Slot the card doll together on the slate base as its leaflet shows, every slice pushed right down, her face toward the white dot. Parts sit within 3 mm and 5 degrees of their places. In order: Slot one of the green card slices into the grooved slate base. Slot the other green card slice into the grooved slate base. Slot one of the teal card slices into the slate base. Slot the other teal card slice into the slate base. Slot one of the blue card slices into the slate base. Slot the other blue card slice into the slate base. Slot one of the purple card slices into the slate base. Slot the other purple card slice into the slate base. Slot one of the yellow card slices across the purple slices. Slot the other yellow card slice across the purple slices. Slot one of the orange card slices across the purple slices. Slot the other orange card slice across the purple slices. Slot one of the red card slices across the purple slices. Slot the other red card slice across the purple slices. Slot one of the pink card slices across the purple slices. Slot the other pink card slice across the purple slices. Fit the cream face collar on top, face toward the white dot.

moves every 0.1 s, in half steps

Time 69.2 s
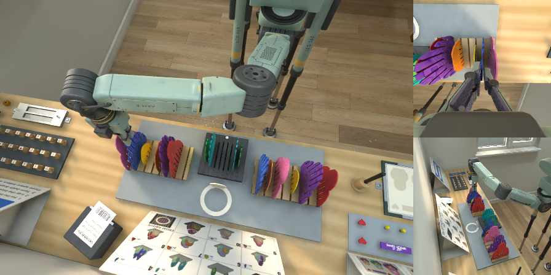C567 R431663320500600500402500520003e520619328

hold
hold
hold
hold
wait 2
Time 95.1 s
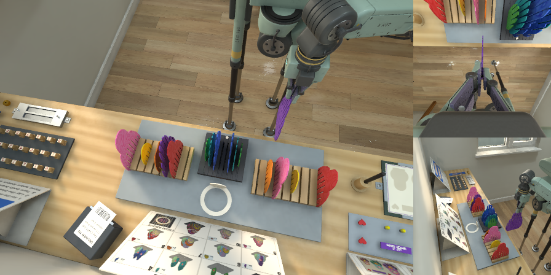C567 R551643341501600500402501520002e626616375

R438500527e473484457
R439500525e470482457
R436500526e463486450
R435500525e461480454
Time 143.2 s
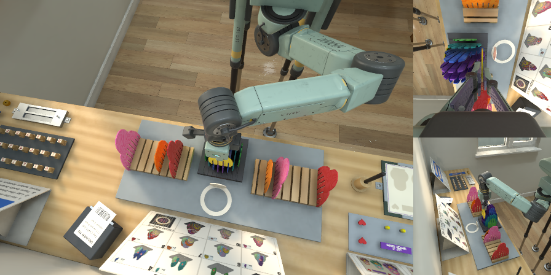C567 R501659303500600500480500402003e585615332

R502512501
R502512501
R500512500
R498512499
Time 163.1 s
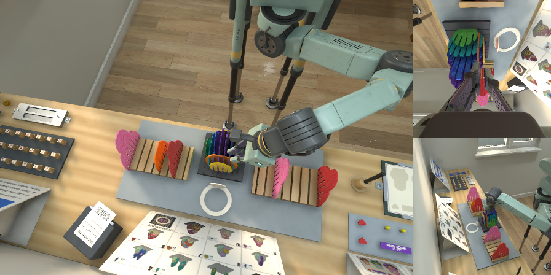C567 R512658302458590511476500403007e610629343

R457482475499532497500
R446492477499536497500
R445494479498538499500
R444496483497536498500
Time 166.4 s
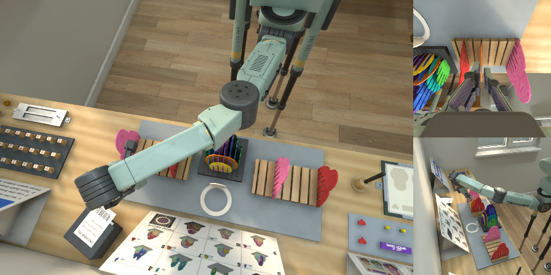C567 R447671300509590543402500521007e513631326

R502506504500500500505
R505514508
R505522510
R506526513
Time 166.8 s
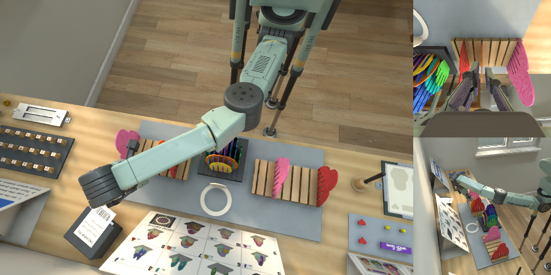C567 R448673301509590543402500521012e516632325

R505526515
R506526513
R506528513
R504528512
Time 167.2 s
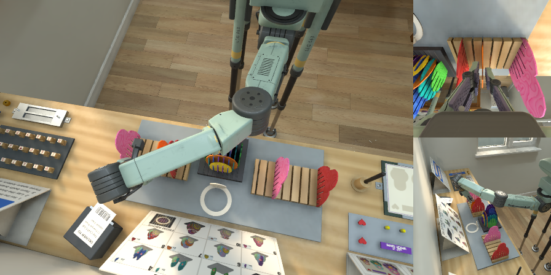C567 R449679304509590543402500521012e521634322

R502522511
R502514508
hold
hold
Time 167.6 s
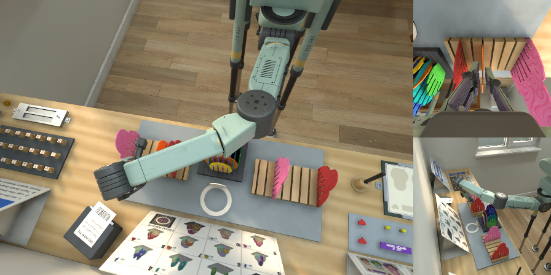C567 R449682306509590543402500521012e524635321

R500500500
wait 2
R500500500498500499488
hold
R500500500500500500500
hold
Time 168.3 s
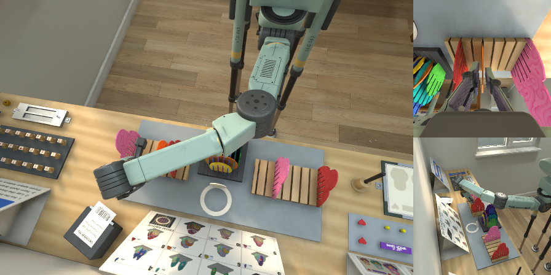C567 R449682306509590542402500521012e523635321

hold
hold
hold
hold
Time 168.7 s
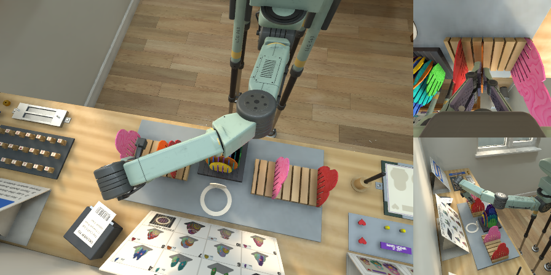C567 R449682306509590543402500521003e524635321

hold
hold
hold
hold
R500486500
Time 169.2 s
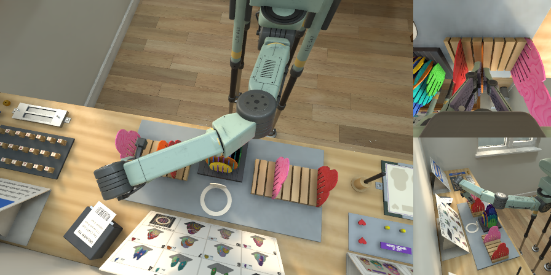C567 R449682306509590543402500521003e524635321

R502470501
R503454507500498500500
R506450513500494500500
R509448527500486500500
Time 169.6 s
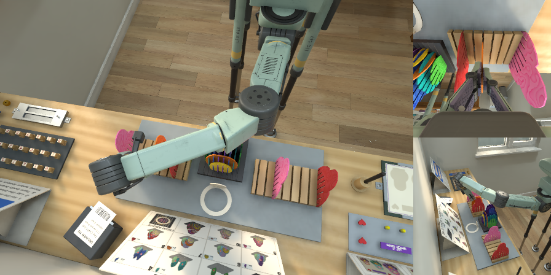C567 R450673308508590543402500518003e524631322

R513452539500478500500e549462498
R514456545501474498500
R514456545503472499500
R513454546502472501500
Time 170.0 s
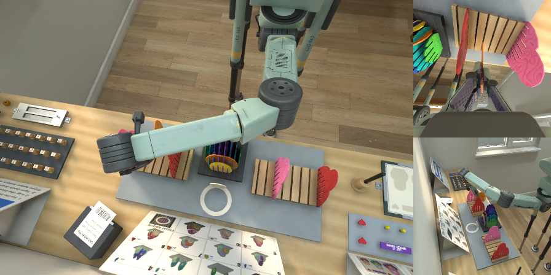C567 R453664317500590543400500499003e535624322

R514456545502474501500
R515456547502474501500
R516458546503474499500e547486501
R517458544501474498500e544498497
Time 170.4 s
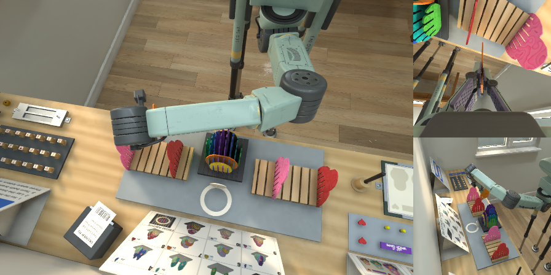C567 R456655326492590543402500481003e545618323

R519458541500472500500e544506497
R527462539500470500500e555504499
R539468532502468501500e563510498
R550476522503468499500e574506502
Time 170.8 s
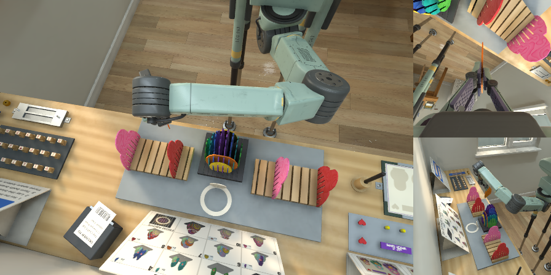C567 R462647334482590539408500460003e556619323

R557486515503466499500e579514506
R562490511503466499500e580520508
R563490509500466500500e583514515
R564490507500468500500e584500525
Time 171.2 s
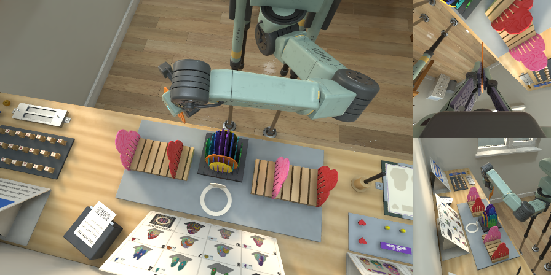C567 R473646336474590535419500441003e573621325

R563490509501468498500
R564490507501468498500
R561492505501468498500
R563494502500468500500
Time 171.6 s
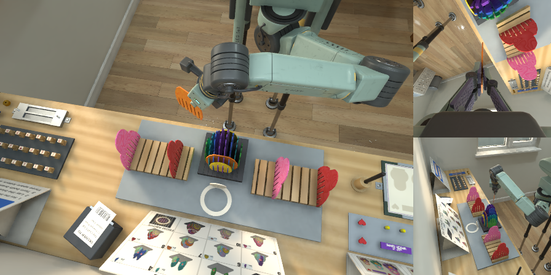C567 R488643338466590527437500422003e590620332

R565496499502468501500
R565498494500470500500
R565500491501470498500
R565500491501470498500
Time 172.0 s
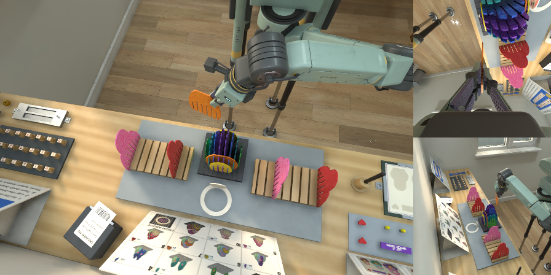C567 R499643337461590520454500411003e605621342

R563500490501470498500e561504560
R561500489500470500500e557502563
R557502489500470500500
R548504476500478500500
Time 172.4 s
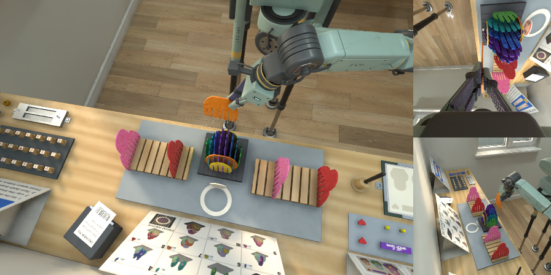C567 R513643334457590510476500403003e617622355

R537508464501488498500
R523508460501494498500
R509506470
R501502484
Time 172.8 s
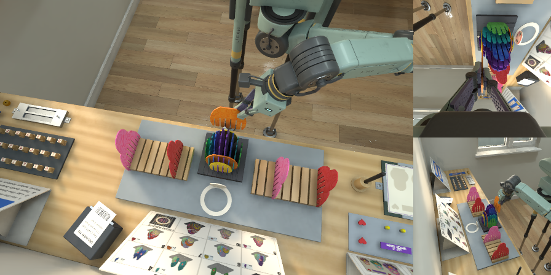C567 R517645328458590509480500402003e619624356

hold
hold
R500500500
hold
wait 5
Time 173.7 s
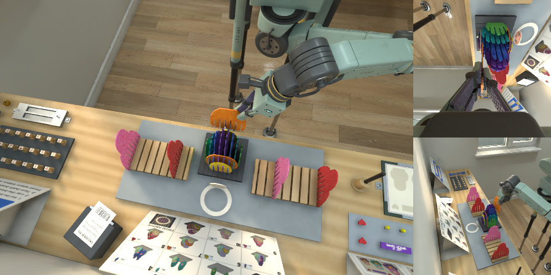C567 R517645327458590509480500402003e619624356

R499502497500502500500
R497502493
R494504491502502501500
R494504491
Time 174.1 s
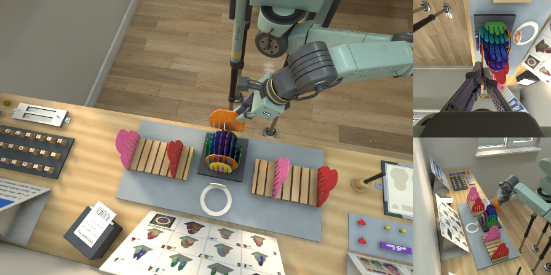C567 R516645326458590510478501402003e618625355

R497508493
R499510497
R498512499
R498512499
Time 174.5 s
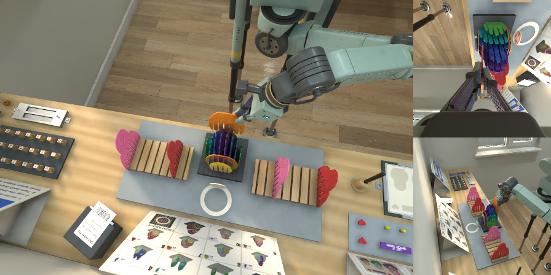C567 R516647325457590510478501402003e618626354

R498512499501502498500
R500510500
R501512498500500500500
R501512498
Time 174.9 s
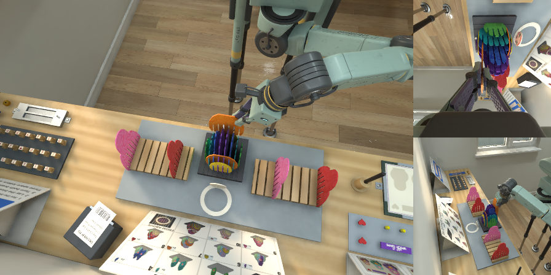C567 R516649325458590511478501402003e618627354

R500512500
R500512500
R500512500
R500512500
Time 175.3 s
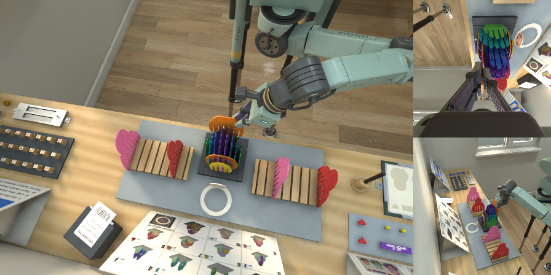C567 R516652325458590511478501402003e619628354

R500512500
R500512500
R500512500
R502512501
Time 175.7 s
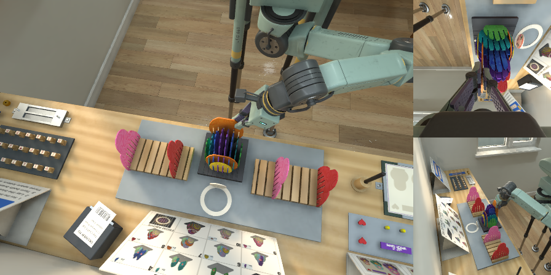C567 R516655325458590510478501402003e619629354

R502512501
R500512500
R500512500
R500510500
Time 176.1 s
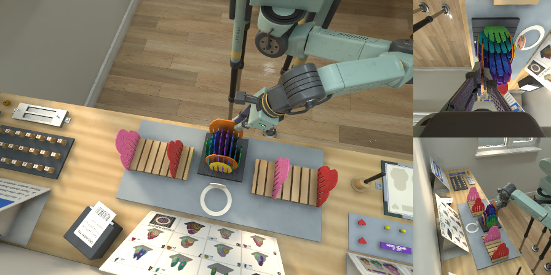C567 R516657325458590511478501402003e620630354

R500510500
R500512500
R500514500
R500512500
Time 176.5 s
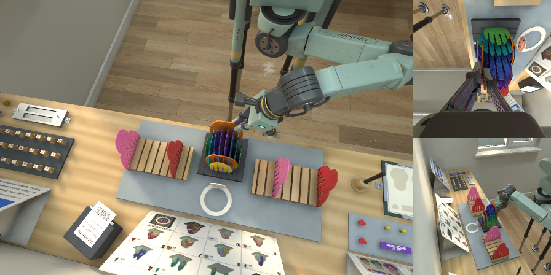C567 R516660325458590510478501402003e620632354

R500510500
R500512500
R500512500
R501512498
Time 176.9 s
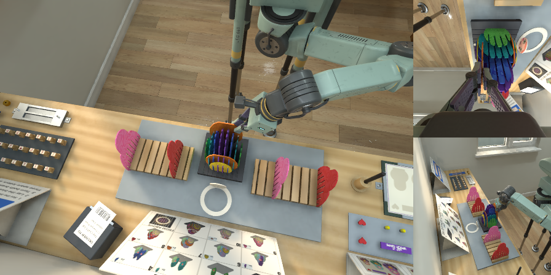C567 R516662325458590511478501402003e621633354

R501512498e501498503
R500512500
R499512502
R500512500
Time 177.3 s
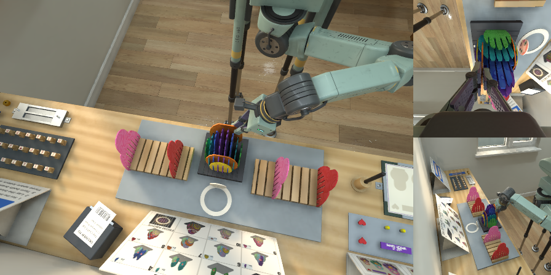C567 R516664325458590510478501402003e621633354

R500512500
R500510500
R500512500
R500512500
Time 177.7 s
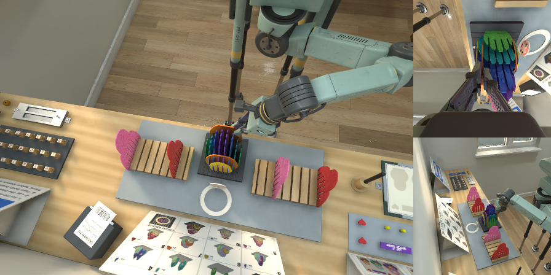C567 R516667325458590510478501402003e622634354

R500500500
hold
hold
hold
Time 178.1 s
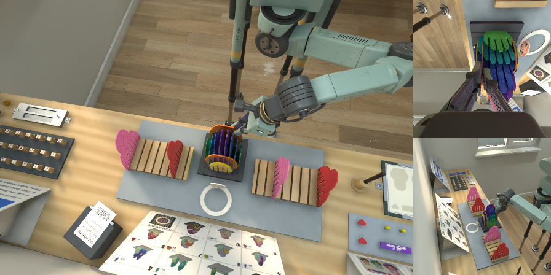C567 R516666325458590510478501402003e622634354

hold
hold
R500500500500500500514
hold
hold
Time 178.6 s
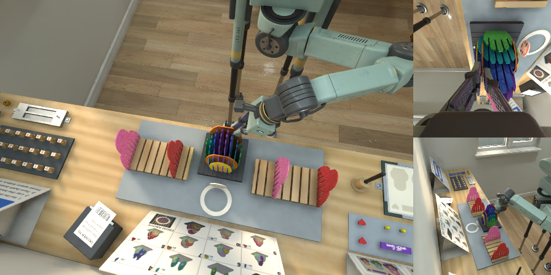C567 R516667325458590510478501402009e622634354

hold
R500500500500500500492
hold
hold
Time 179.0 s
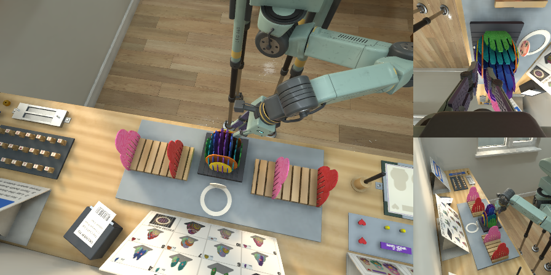C567 R516667325458590510478501402014e622634354

hold
hold
R507480497500500500507
R515462495500502500500
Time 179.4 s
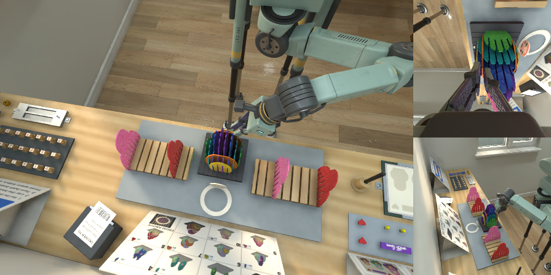C567 R516665325458590511478501402007e622634354

R524450492500508500500
R529456488499516497500
R533464481499524497500
R535476479498532496500
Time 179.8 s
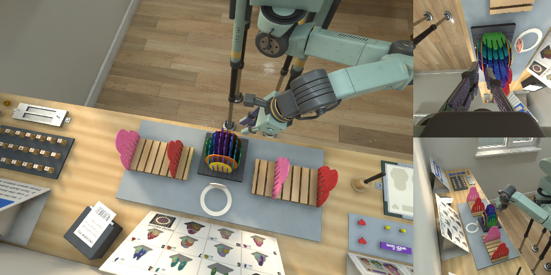C567 R522656322460591514468501405014e621633354

R533482478498536496500
R536484478498536496500
R536486478498536496500e487500483
R538486477496536495500e488486492
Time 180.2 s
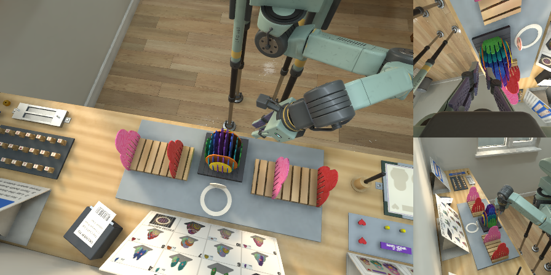C567 R528653318465591521449500414014e618635350

R540488474496536495500e490472501
R542490472495534497500e492466505
R542492472497534498500e492466505
R539496475495534497500e492468505
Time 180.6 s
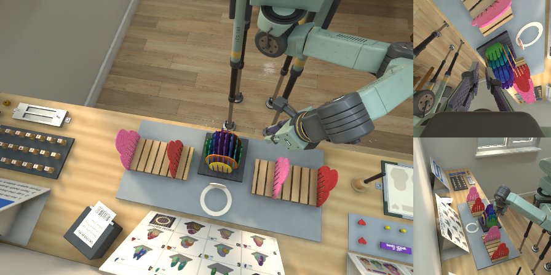C567 R538650312474593527426499432014e617629350

R539500475495536497500e491474504
R540498474495536497500e491484499
R544502471495536497500e492488497
R545502470495534497500e493482500
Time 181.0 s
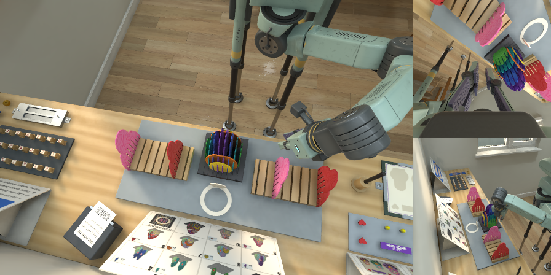C567 R546650307483594529412499453014e615625350

R548504469495536497500e492476505
R546502468494536498500e491476506
R545502470494536498500e492480502
R545502470495534497500e492480502
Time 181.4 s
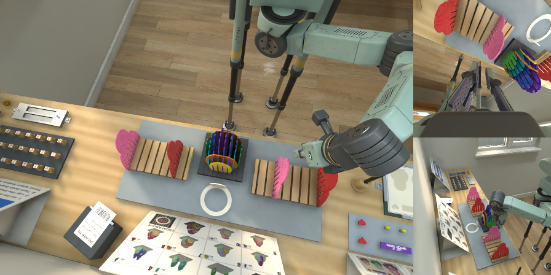C567 R555651301490595529404498473014e613621351

R542502472495536497500e491476504
R540504474495536497500e490476505
R542508475496532500500e494484506
R550514470496530500500e500494504
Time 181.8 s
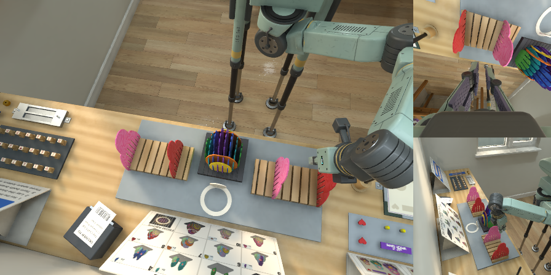C567 R565652295499596528400499501014e612617352

R559526464496526500500e506510499
R561534463497524498500e509520496
R554534468497518498500
R537526479497514501500
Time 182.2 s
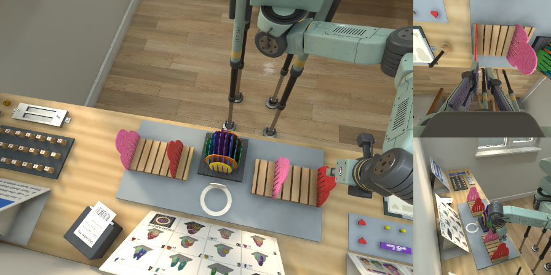C567 R577658288504597525402500518014e613620351

R519514488497508501500
hold
hold
hold
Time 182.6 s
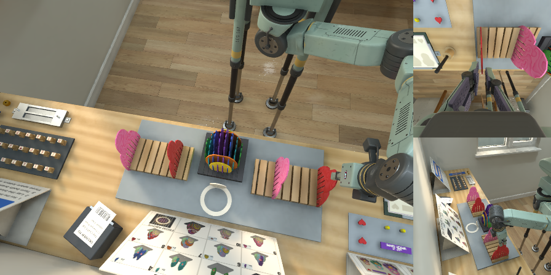C567 R579659286505597524402499521014e614621351

hold
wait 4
R500504500
R502508501
R503512499
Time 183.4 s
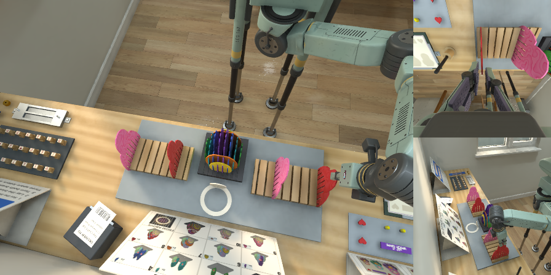C567 R579660287505597524402500521014e614621351

R503512499
R503512499
R502512501
R502512501501500498500
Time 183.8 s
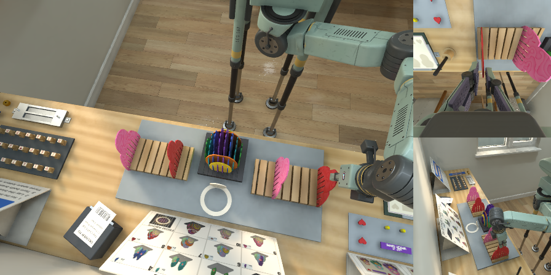C567 R580663287505597524402500521014e615623351

R503512499
R503512499
R503510499
hold
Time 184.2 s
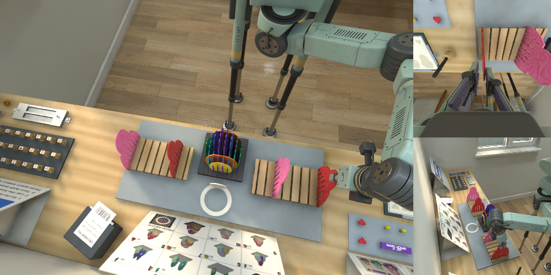C567 R580665287505597525402500521014e615624351

hold
hold
R500500500500500500486
hold
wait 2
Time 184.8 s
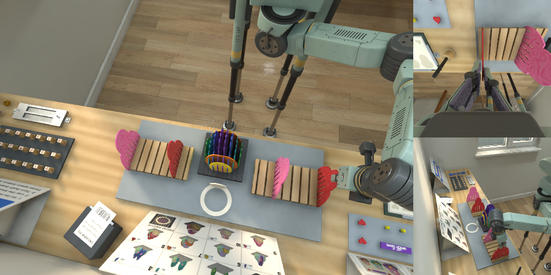C567 R580665286505597525402500521003e615624351

hold
hold
hold
hold
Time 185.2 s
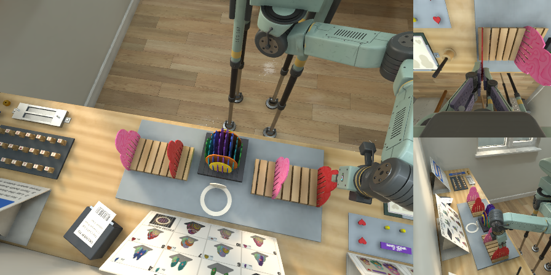C567 R580665286505597525402500521003e615624351

hold
hold
R500480500
R500458500
R498434496e478452505
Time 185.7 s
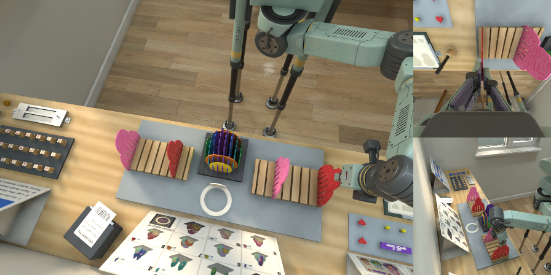C567 R580660286505597525402500521003e614622351

R496426495498496499500e467434507
R496440488498484499500e467446503
R496466483500472500500e474474493
R496484476500466500500e478490486
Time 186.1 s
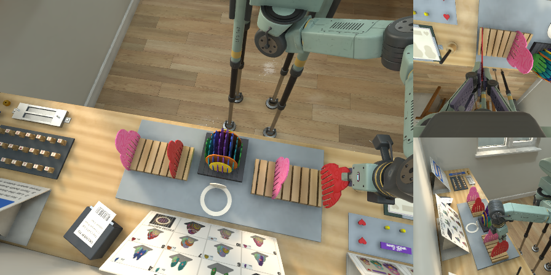C567 R579649284502597525400500508003e608612351

R494488475500464500500e481494485
R493486474500462500500
R494486475500464500500
R493488477498464499500
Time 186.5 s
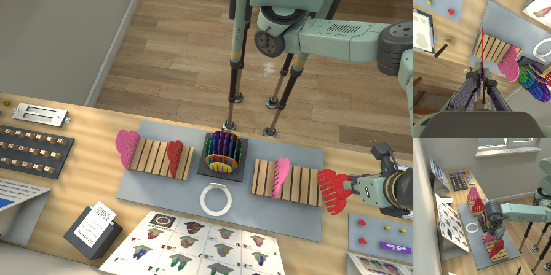C567 R578647279496597525401500485003e604611348

R491486477498464499500
R488486478498464499500
R487484480500464500500
R486486481500464500500
